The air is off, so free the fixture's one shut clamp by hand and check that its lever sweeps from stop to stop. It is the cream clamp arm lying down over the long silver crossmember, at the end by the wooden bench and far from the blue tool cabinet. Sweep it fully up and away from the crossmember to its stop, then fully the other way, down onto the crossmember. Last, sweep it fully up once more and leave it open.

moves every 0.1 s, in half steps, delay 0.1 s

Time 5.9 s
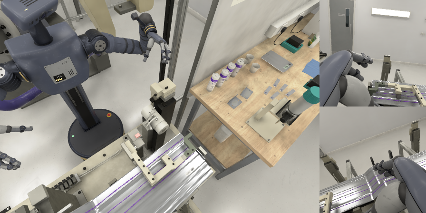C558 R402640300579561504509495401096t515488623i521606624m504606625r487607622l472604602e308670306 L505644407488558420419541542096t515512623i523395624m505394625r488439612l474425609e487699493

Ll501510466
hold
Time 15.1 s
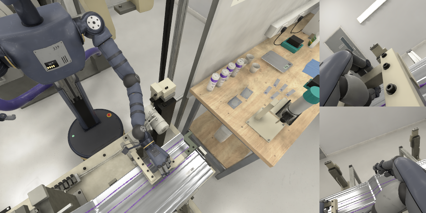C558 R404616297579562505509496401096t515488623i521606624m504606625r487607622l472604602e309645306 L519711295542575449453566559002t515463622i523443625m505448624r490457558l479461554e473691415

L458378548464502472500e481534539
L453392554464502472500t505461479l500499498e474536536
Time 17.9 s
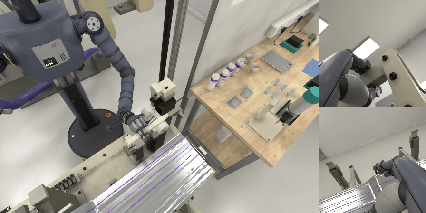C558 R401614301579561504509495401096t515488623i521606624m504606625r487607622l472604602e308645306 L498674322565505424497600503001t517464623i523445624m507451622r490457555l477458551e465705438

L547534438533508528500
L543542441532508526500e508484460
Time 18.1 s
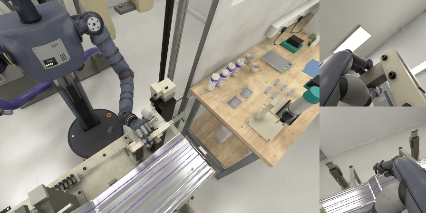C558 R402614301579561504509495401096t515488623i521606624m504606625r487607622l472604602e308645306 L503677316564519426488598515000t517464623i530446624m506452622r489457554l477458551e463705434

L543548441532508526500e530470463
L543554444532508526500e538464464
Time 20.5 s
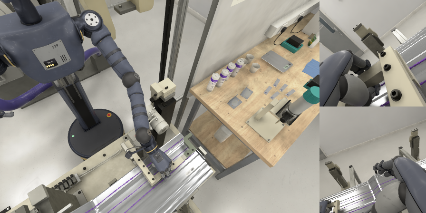C558 R403615299579561504509495401096t515488623i521606624m504606625r487607622l472604602e308645306 L519721295527592470443540572000t517459621i523443625m505451622r489456557l477458551e475681406

L486384511460502472500
L478372521460502470500
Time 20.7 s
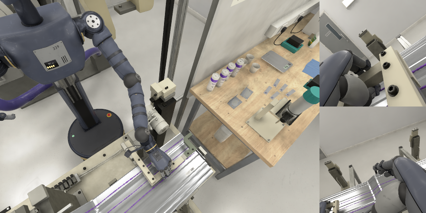C558 R404616298579562505509496401096t515488623i521606624m504606625r487607622l472604602e308645306 L520719295532587462446550567000t517460621i524444625m505452622r489456556l478458551e475686411

L473378530461502471500
L467390537464502472500e488534538
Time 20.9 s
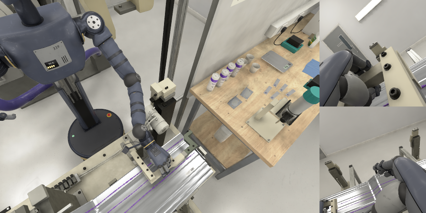C558 R404616298579562505509496401096t515488623i521606624m504606625r487607622l472604602e309645306 L519709296541577451452564560000t517461622i523445624m505453622r489456556l477458551e474690415

L462398540465502473500e483534537
L457404546467502475500e478536538
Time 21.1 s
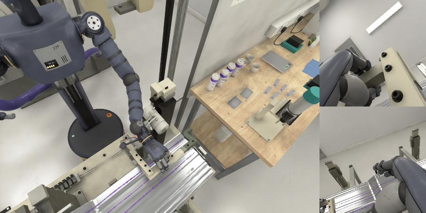C558 R404616298579562505509496401096t515488623i521606624m504606625r487607622l472604602e308645306 L518701298548566442459575552000t517462622i523446624m505453622r489456556l477458551e472694419

L452408553467502475500e476534538
L449414560468500474500e477532539
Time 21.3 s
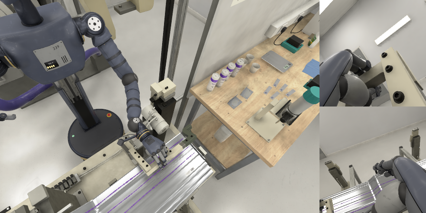C558 R404616297579562505509496401096t515488623i521606624m504606625r487607622l472604602e308645306 L515694300553554435466584543000t517462622i523446624m505453622r489456556l477458551e468698423

L445422563468500474500e484528542
L441432568467500475500e494520546
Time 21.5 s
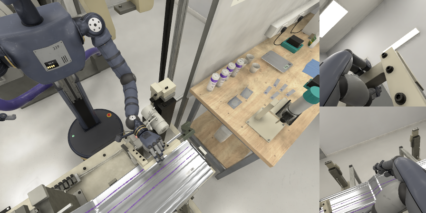C558 R404616297579562505509496401096t515488623i521606624m504606625r487607622l472604602e308645306 L512687304557542429474591533000t517463622i523446624m505453622r489456556l477458551e465702427

L438442571468500477500
L436454575469500475500
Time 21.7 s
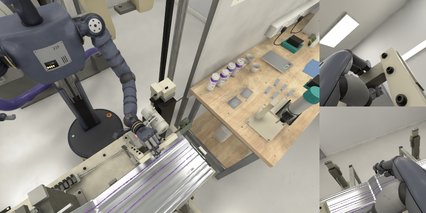C558 R404616297579562505509496401096t515488623i521606624m504606625r487607622l472604602e308645306 L508682309561527425483596521000t517463622i523446624m505453622r489456556l477458551e465704431

L434462579471500477500
L432474580471500477500
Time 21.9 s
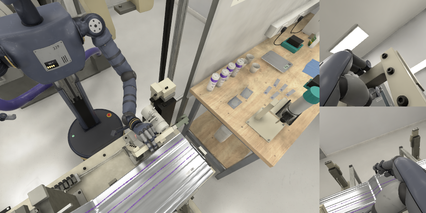C558 R404616298579562505509496401096t515488623i521606624m504606625r487607622l472604602e308645306 L504678314563512423493599510000t517463622i523446624m505452622r489456556l477458551e466704435

L432484580471502477500
L438494571476502481500
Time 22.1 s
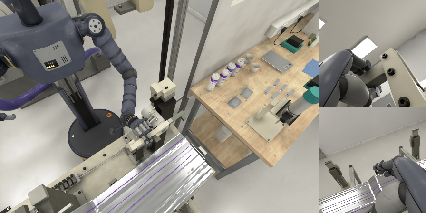C558 R404616298579562505509496401096t515488623i521606624m504606625r487607622l472604602e308645306 L500674320563498423502600499000t517463622i523446624m505452622r489456556l477458551e467704439

L447500559482500486500
L457504546491500494500
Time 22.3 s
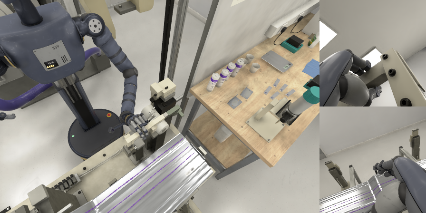C558 R404616298579562505509496401096t515488623i521606624m504606625r487607622l472604602e308645306 L495673326562484423510599488000t517463623i523446624m505452622r489457556l477458551e468704441

L467506537t504462480
L475506526
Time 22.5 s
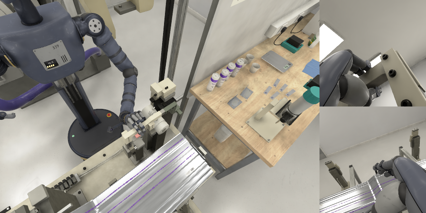C558 R404616299579562505509496401096t515488623i521606624m504606625r487607622l472604602e308645306 L493672329562478424514598483000t517464623i523446624m505452622r489457555l477458551e468705442

L478506521
hold
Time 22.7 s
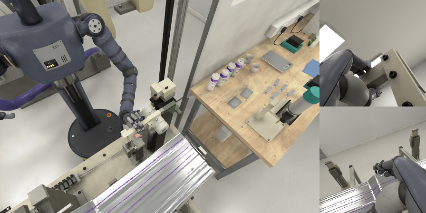C558 R403616298579562505509496401096t515488623i521606624m504606625r487607622l472604602e308645306 L492672330562478425514597483000t517464623i523446624m505452622r489457555l477458551e468705443

hold
L475522526t502469486i497514494m500509495
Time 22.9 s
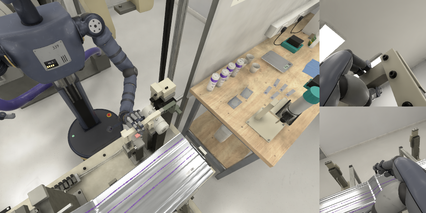C558 R404616298579562505509496401096t515488623i521606624m504606625r487607622l472604602e308645306 L492672330562478425514597483000t517464623i523446624m505452622r489457555l477458551e468705443

L473522527t501489496i499505498m500503498
L470520530t500502500i500501500m500501500
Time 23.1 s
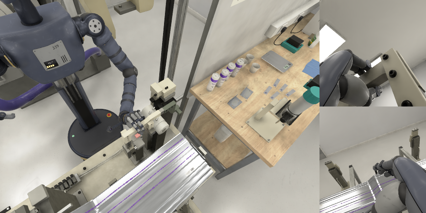C558 R403616298579562505509496401096t515488623i521606624m504606625r487607622l472604602e308645306 L492672330562477425514597482001t517463623i524444625m506450623r489457556l477458551e468705443

L467520532t500503500i499501499m499501499
L464520536t500503500i499502499m499502497
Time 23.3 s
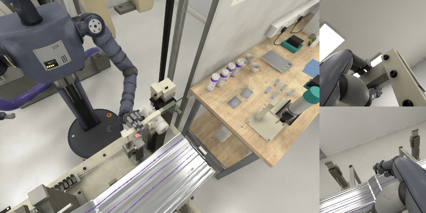C558 R404616298579562505509496401096t515488623i521606624m504606625r487607622l472604602e308645306 L491673331562478424513598483010t517467624i525439626m505445626r489457556l477458551e468705444

L464520539t500502499i499502498m499504495
L455522550504500502500t499508499i499494498m499493496r500502504l501502503
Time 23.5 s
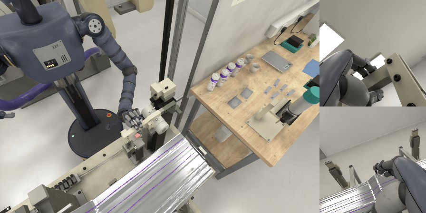C558 R403615299579561505509495401096t515488623i521606624m504606625r487607622l472604602e308645306 L489673333561479424513598483023t517474625i525435627m504436628r489457556l477458551e467705445

L454520559t499516499i500484497m501484495r500501504l501503505
L457512556505500504500t498526500i499474499m502473497r500501504
